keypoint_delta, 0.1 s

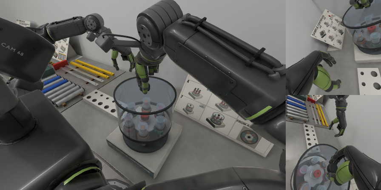R -5 249 361, 0 100 0, -18 0 98, 24, tips 14 23 124, 23 60 125, 5 64 125, -10 43 56, -22 42 51. L -99 306 596, 0 100 0, -100 0 9, 50, tips 15 -15 124, 24 -79 125, 7 -79 125, -10 -40 66, -21 -39 59. Base. Camera 550, -2 62 78, 100 3 0

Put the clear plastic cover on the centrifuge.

R500517498497500515502500486t503532489i498485494m500484493r500499500l500500500 L500500500495500500504500499t500500500m500500500r500500500l501499500 B500500500
